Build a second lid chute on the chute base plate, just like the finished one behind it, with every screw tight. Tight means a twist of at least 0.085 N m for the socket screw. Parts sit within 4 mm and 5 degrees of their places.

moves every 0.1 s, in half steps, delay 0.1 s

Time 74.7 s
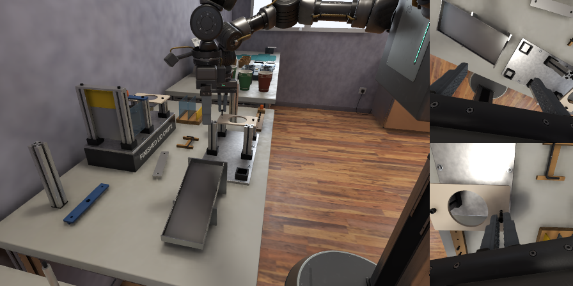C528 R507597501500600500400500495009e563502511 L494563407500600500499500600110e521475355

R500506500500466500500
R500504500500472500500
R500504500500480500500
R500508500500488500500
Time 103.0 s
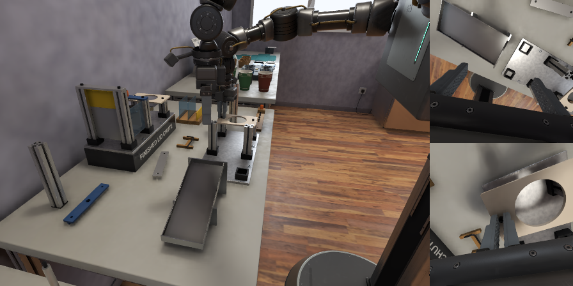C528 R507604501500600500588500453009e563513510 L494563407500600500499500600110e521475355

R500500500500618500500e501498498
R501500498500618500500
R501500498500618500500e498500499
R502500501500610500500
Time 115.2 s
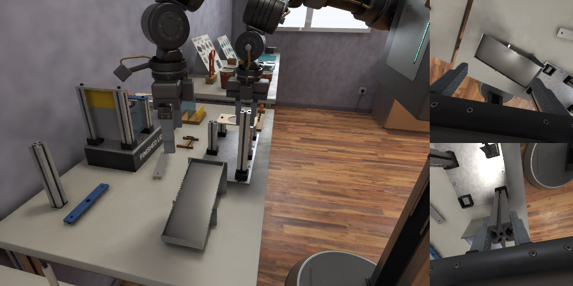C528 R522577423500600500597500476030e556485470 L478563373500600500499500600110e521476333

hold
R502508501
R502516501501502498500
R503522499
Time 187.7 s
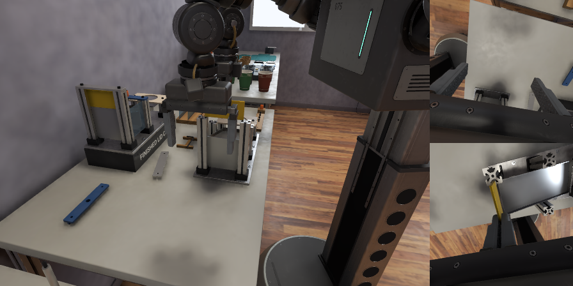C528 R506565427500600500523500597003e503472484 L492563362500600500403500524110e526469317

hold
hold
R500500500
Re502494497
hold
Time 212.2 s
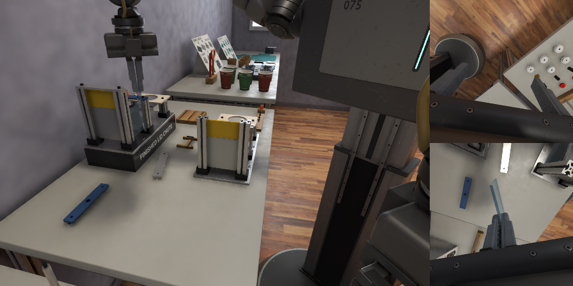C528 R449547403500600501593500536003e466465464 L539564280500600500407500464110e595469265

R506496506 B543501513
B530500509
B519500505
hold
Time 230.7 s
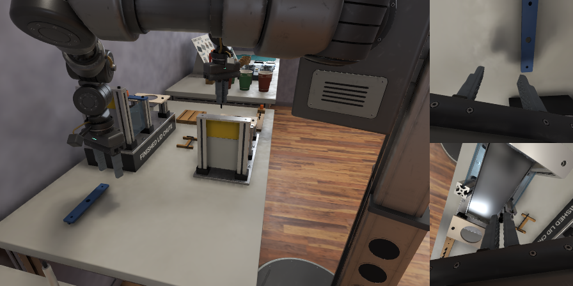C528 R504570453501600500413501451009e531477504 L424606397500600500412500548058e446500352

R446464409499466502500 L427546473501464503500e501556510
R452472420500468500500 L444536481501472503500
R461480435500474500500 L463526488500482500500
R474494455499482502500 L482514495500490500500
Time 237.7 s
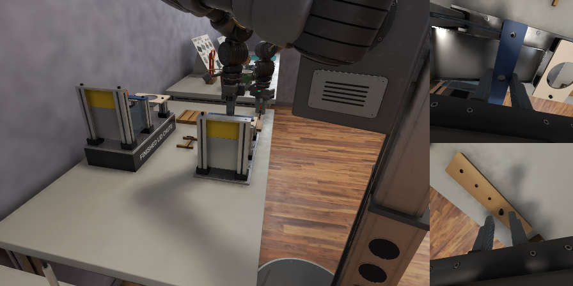C528 R556615544500600500428500569026e604509552 L514588458499600500523500597029e479489417

hold
L498498499500500500500
hold
R500500500 L500500500
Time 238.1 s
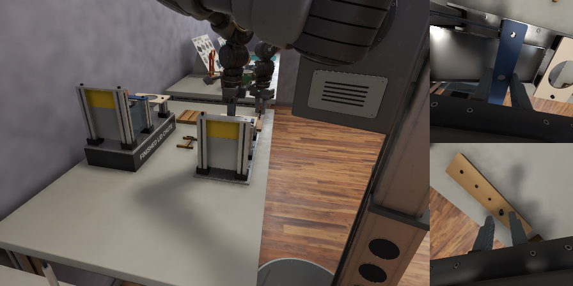C528 R556615544500600500428500569026e604509552 L514589458500600500524500597029e479490418

R498512499 L497506501
R498524499 L494512498
R498528499502500501500 L494514498
R500522500502500501474 L498512499
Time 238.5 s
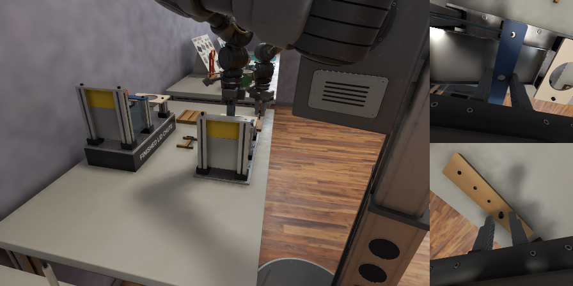C528 R555619544500600500428500569026e603511552 L513591458500600500524500597029e479491418

R500512500 L501512498
L501512498
R501500498
hold
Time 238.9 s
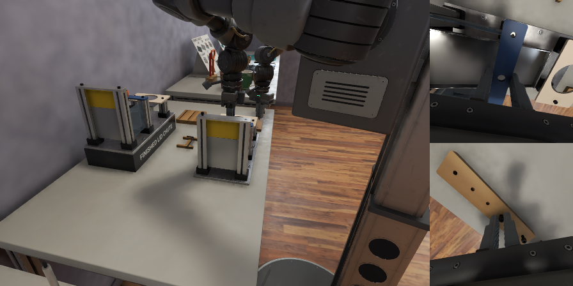C528 R555621544500600501428499569009e602512552 L513593458500600500524500597029e479493418

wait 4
L498502499500500500529
hold
hold
hold
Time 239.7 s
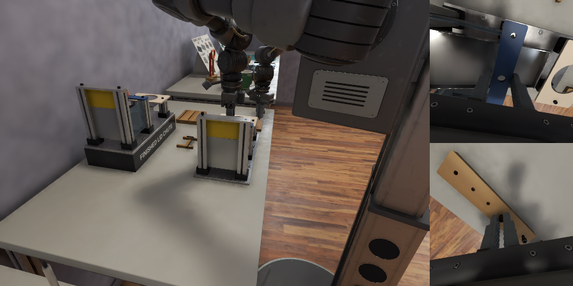C528 R555621544500600501428499569008e602512552 L513593458500600500524500597040e479493418

hold
hold
R500488500 L502488501
R498470499 L500470500
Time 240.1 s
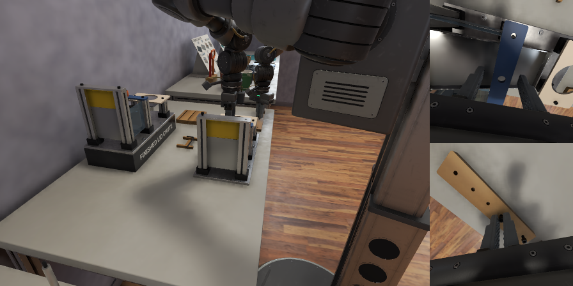C528 R555621544500600501428499569008e602512552 L513593458500600500524500597058e479494418

R494450491500496500500 L499454497500498500468
R483436475500488500500 L499444494500496500500
R468436454500478500500e472462499 L494442487500488500500e493452481
R453446432498468499500 L484448473500476500500
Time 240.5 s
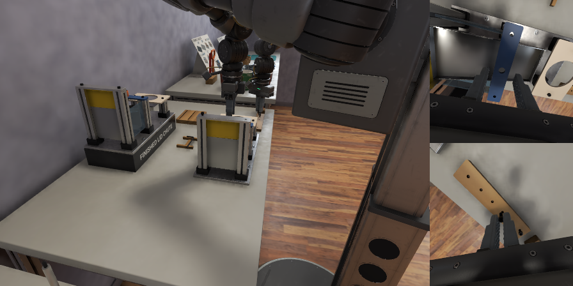C528 R553610540499600501424499565008e603508552 L513584458500600500522500598035e478488416

R444454420499462497500 L471454460500460500500
R439456414501460498500 L464452449498448499500
R437456413500458500500 L457452437498436499500
R439460414498458499500 L450456426500426500500
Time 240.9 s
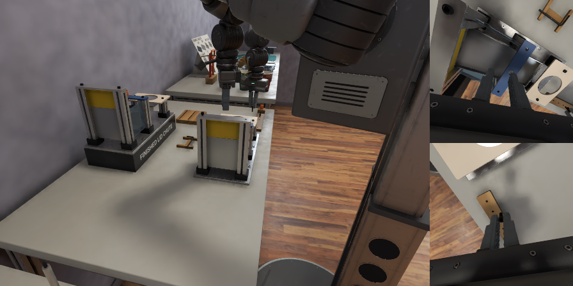C528 R541600524500600501409499542008e590502550 L507573449500600500491500600026e472480408

R439462414498458499500e405470466 L447468419500418500500e454464416
R438464411500458500500 L444482417500414500500e460460413
R438468411500458500500 L444492420498418499500
R438470411500458500500 L450498426498426499500
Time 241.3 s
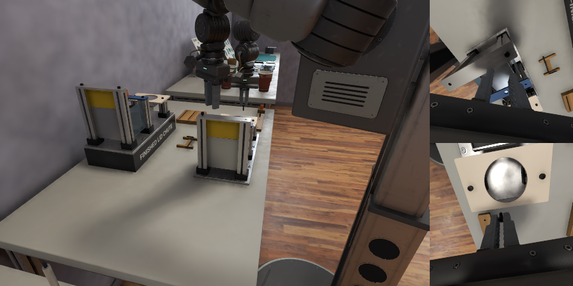C528 R529593506500600500401500513008e570496544 L496568433500600501437499578026e463473391

R438472411500456500500 L457506437500434500500
R436472410500456500500 L462516445500442500500
R438472411498458499500 L464528444498442499500
R438470411497458501500e425472428 L459538438498438499500e475528439
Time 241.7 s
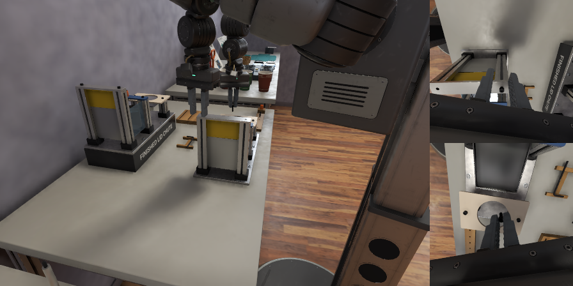C528 R516587488500600501402500482008e552492532 L487570420500600501409500542026e455475376

R437472413499458502500 L457544437499436502500
R440476415500458500500 L459542438499438502500
R447482424500462500500 L466538445500444500500
R458486440499470502500 L471528456500454500500
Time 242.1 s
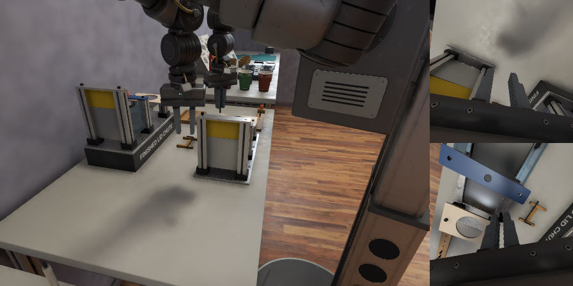C528 R503581470501600500412501453008e537487516 L478578407500600500400500497026e450482363

R472496458499480502500 L480522468500466500500
R485506479500490500500 L487514480500478500500
R495512492500496500500 L492508490500488500500
hold
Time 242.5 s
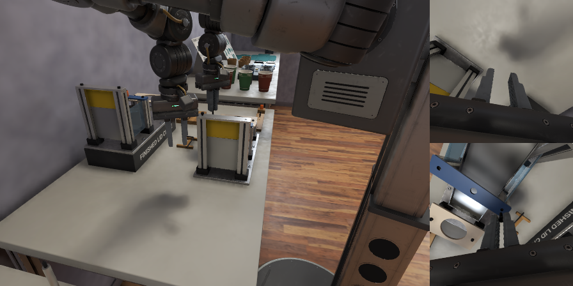C528 R498581462500600500418500443008e530486507 L474583401500600500403500475026e447487354

R500502500
hold
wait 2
R500504500500490500500
R500508500500478500500
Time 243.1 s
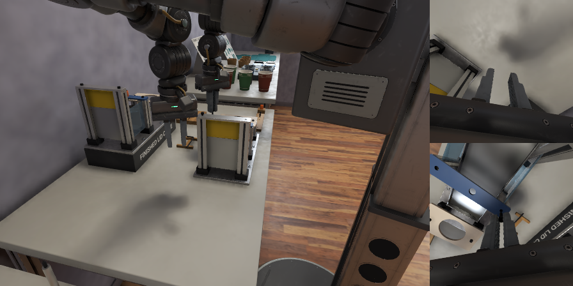C528 R497582462500600500418500442008e530487507 L474583401500600500403500474026e447487353

R500510500500468500500
R502510501500466500500
R502508501500468500500
R500508500500476500500
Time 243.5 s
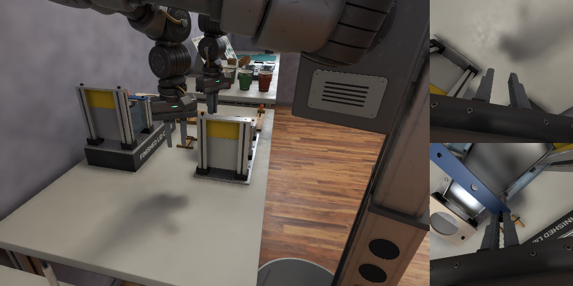C528 R497584462500600500431500428008e529487506 L474583401500600500403500474026e447487353

R500508500500486500500
R500510500
R502508501
R502508501
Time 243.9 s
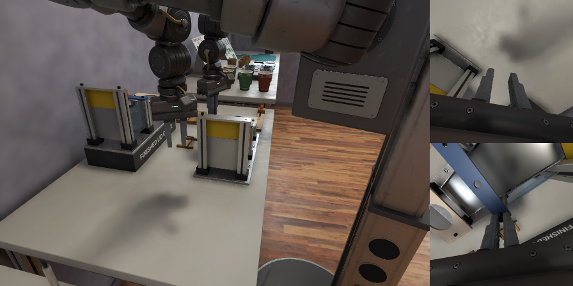C528 R497586462500600500440500420008e529488506 L474583401500600500403500474026e447487353

R502510501
R501512498
R501508498
hold
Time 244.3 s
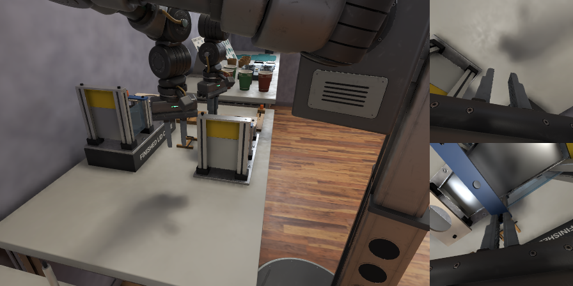C528 R498588462500600500440500420008e529490506 L474583401500600500403500474026e447487353

hold
R502506501
R502510501
R502510501
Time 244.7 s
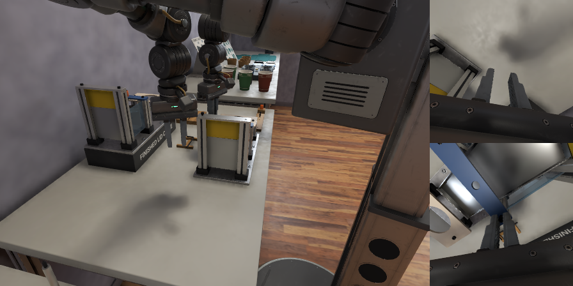C528 R498589462500600500440500420008e529490506 L474583401500600500403500474026e447487353

hold
hold
R500502500500500500518
hold
hold
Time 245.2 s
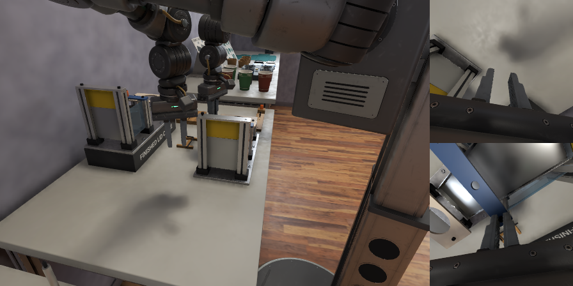C528 R498589462500600500440500420008e529491506 L474583401500600500403500474026e447487353

hold
hold
hold
R500488500
R499472502
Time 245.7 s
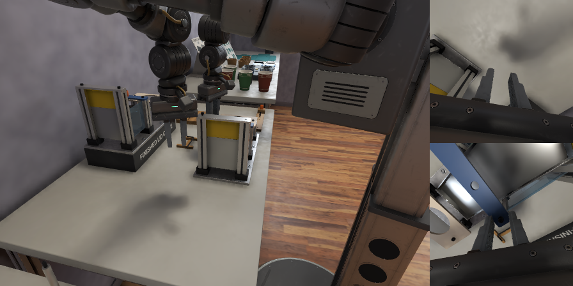C528 R498590462500600500440500420026e529491506 L474583401500600500403500474026e447487353

R505464508500504500500
R514474516500510500500
R523490531500518500500
R533506549500528500500
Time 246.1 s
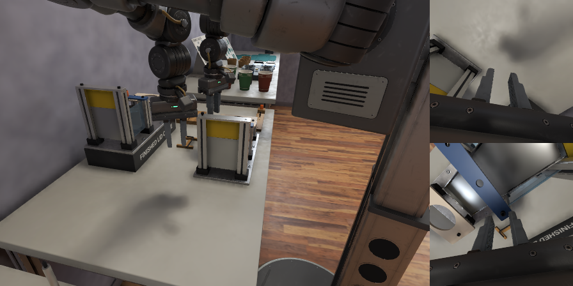C528 R499584464500600500438500422026e531487508 L474583401500600500403500474026e447487353

R544518566500540500500 L500500500
R552526578500546500500
R557530586500550500500
R560532588500552500500e570520573
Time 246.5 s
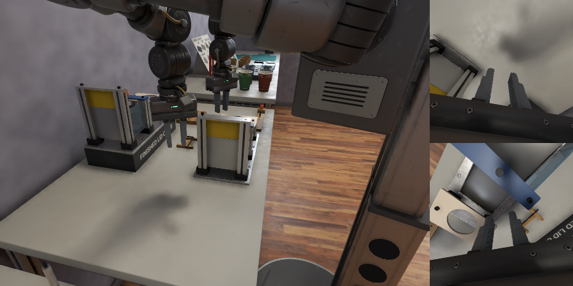C528 R507587476500600500420500441026e539490520 L474583401500600500403500474026e447487353

R560530588500554500500
R559530587500554500500
R559532587501554498500
R559532590501552498500
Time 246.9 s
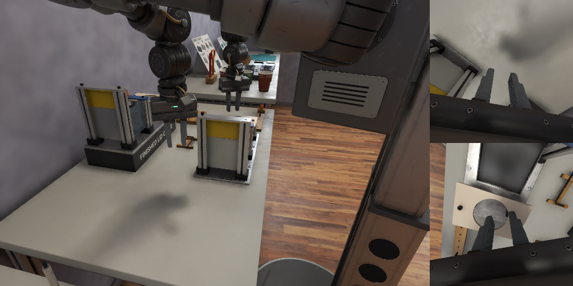C528 R519593494499600500403499475026e554495534 L474583401500600500403500474026e447487353

R559530587500552500500
R560532588500554500500
R559534587500552500500e586518536
R559534587500552500500
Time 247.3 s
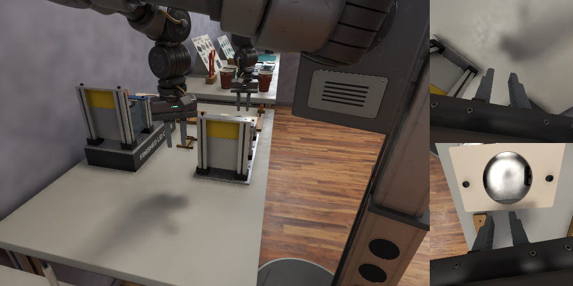C528 R532600512500600500401500513026e573500545 L474583401500600500403500474026e447487353

R559534587500552500500
R559534587500552500500
R559532587502552501500
R556532583502552501500
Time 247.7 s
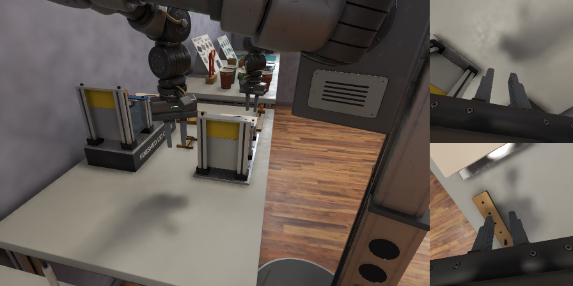C528 R544607531500600499413500549026e591504550 L474583401500600500403500474026e447487353

R551530577500546500500
R544526566500538500500
R533518549503530499500
R522512533503520499500
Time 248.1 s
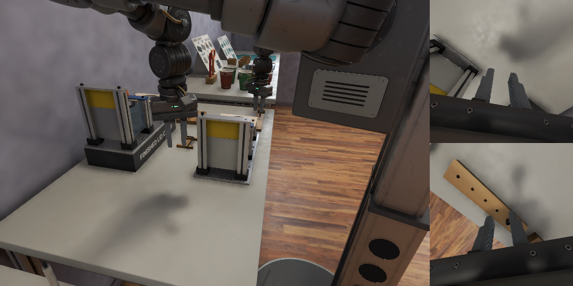C528 R554614547500600499433500575026e604508552 L474583401500600500403500474026e447487353

R512506519500512500500
hold
hold
hold
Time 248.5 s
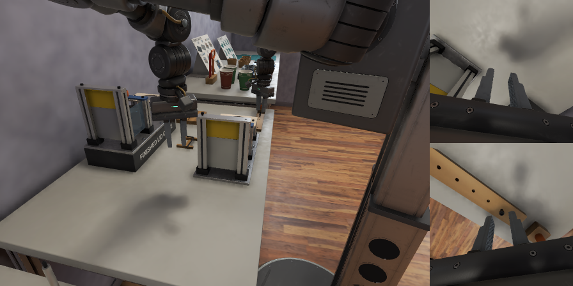C528 R558615551500600500442500581026e607509552 L474583401500600500403500474026e447487353

hold
R498512499e488500500
R497526501
R499530502
R500524500502500501500
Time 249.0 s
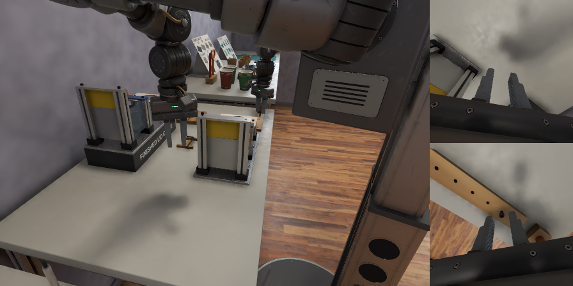C528 R557618551500600500441500581026e605510552 L474583401500600500403500474026e447487353

R500514500
hold
hold
R501498498500500500474
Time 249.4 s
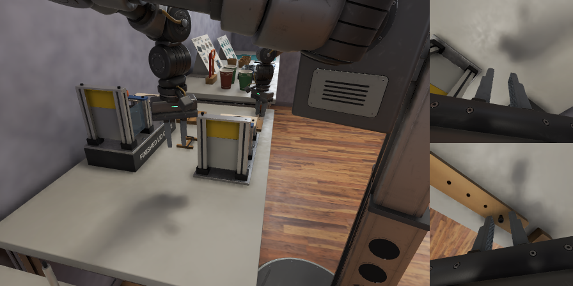C528 R557621552500600501442499581026e604512552 L474583401500600500403500474026e447487353

hold
R500500500
hold
hold
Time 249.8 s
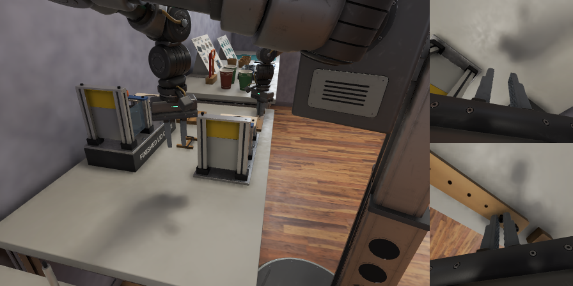C528 R557621551500600501442499581009e604512552 L474583401500600500403500474026e447487353

hold
R500480500
R498460496500498500500
R490444486500490500500
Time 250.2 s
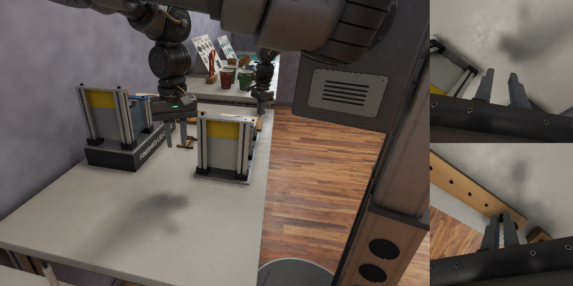C528 R557619551500600501441499581009e605511552 L474583401500600500403500474026e447487353

R483442470501482498500
R467450451501468498500
R456462432498456499500
R450466418498448499500
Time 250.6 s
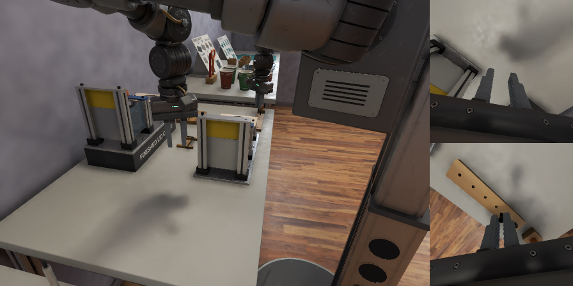C528 R552608544500600501428499570009e604506552 L474583401500600500403500474026e447487353

R449466413498444499500e428474490
R452466408500442500500
R455466407500442500500
R460466403500442500500
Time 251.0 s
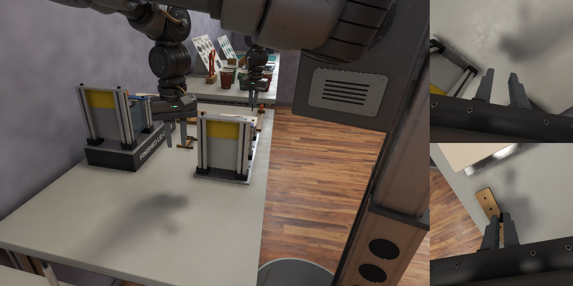C528 R542601526499600501407499536009e590501550 L474583401500600500403500474026e447487353

R461466404498442499500
R465468402498442499500e414474467
R469468400498440499500e409472457
R474468398500440500500
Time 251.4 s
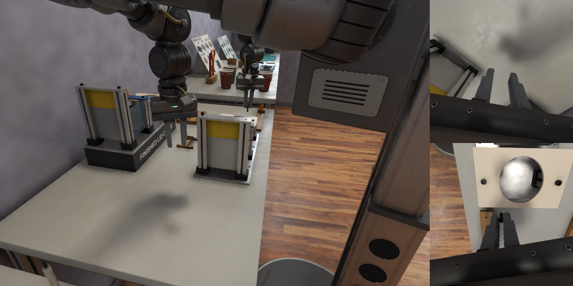C528 R534594506500600500400500495009e573496545 L474583401500600500403500474026e447487353

R478468396500440500500
R484470395500442500500
R488472395498442499500
R490472396498442499500
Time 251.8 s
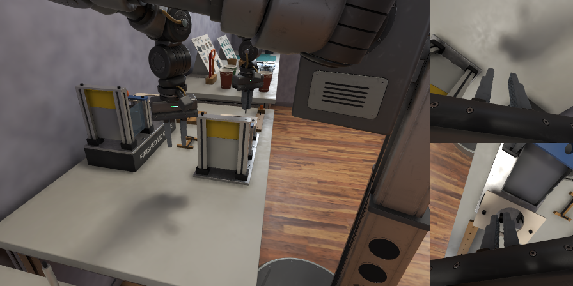C528 R530588484499600501412500453009e555491534 L474583401500600500403500474026e447487353

R494472397500442500500e420470421
R499474405500448500500
R503478414500454500500
R503486431498464499500
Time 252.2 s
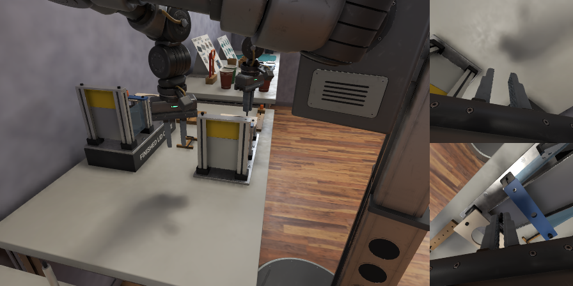C528 R529582464500600501436500423009e539486519 L474583401500600500403500474026e447487353

R503492450498472499500
R502502471500482500500
R501512487500492500500
R500510496
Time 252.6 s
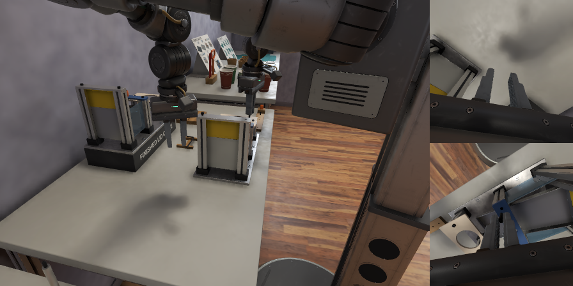C528 R530581454500600501451500413009e531485509 L474583401500600500403500474026e447487353

R501504498
hold
hold
R500502500500492500500
R500504500500484500500
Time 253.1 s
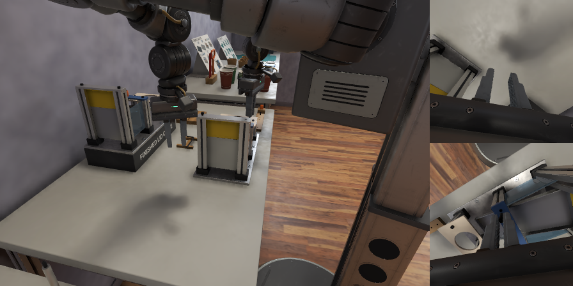C528 R530582454500600500451500413009e531486508 L474583401500600500403500474026e447487353

R502506501500476500500
R502508501500472500500
R502508501500470500500
R502506501500472500500
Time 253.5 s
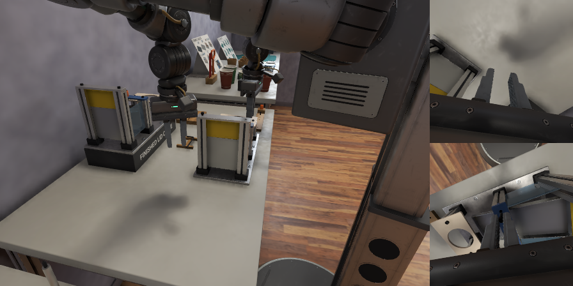C528 R530584454500600500465500406009e530488508 L474583401500600500403500474026e447487353

R502504501500476500500
R500506500500484500500
R500510500500492500500
R500512500
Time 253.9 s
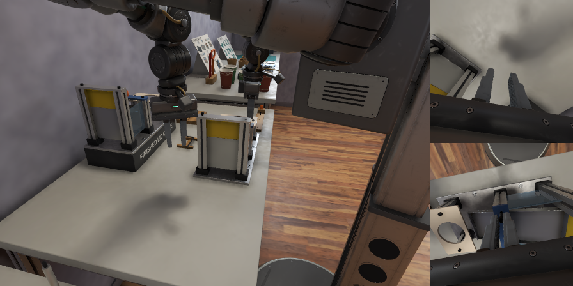C528 R530585454500600500482500402009e530489508 L474583401500600500403500474026e447487353

R500514500
R500514500
hold
hold
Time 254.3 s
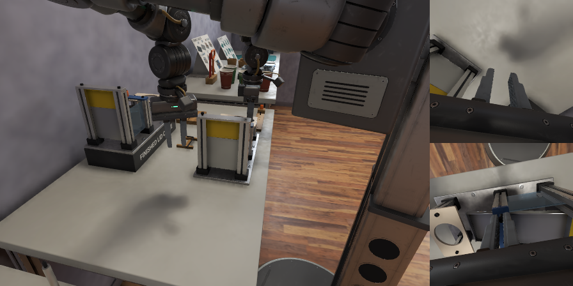C528 R530588454500600500483500402009e530492508 L474583401500600500403500474026e447487353

R502500501
Re500494496
hold
hold
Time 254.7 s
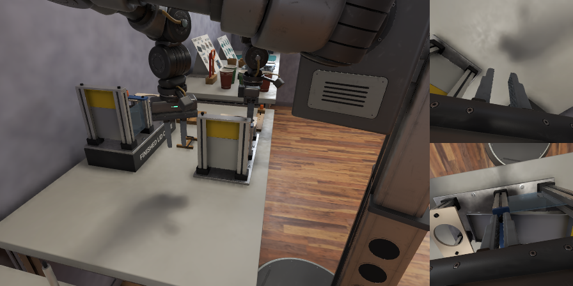C528 R530588454500600500483500401009e530492508 L474583401500600500403500474026e447487353

R500506500
R500512500
hold
hold
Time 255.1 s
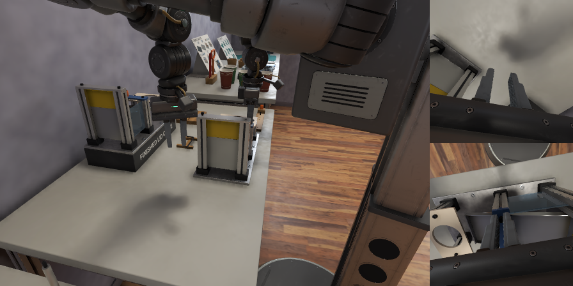C528 R530590454500600500483500402009e530493508 L474583401500600500403500474026e447487353

hold
R500500500500548500500
R500500500500598500500
R500500500500622500500
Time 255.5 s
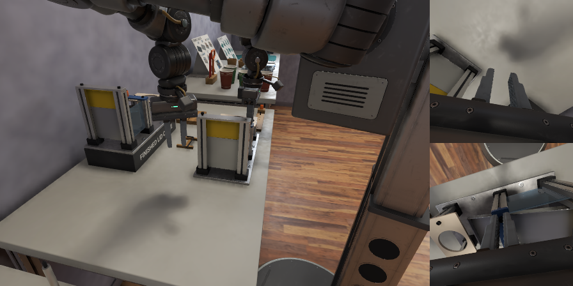C528 R530590454500600500461500408009e530493508 L474583401500600500403500474026e447487353

R500500500500622500500e499498497
R500500500500624500500
R500500500500624500500
R500500500500624500500e499500497
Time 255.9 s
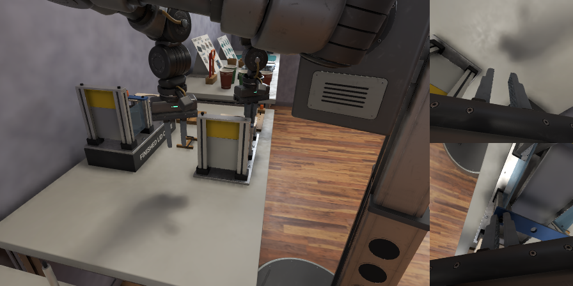C528 R530590454500600500404500471009e530493508 L474583401500600500403500474026e447487353

R500500500500624500500
R500500500500624500500e499498497
R503500499500624500500
R503500499500624500500
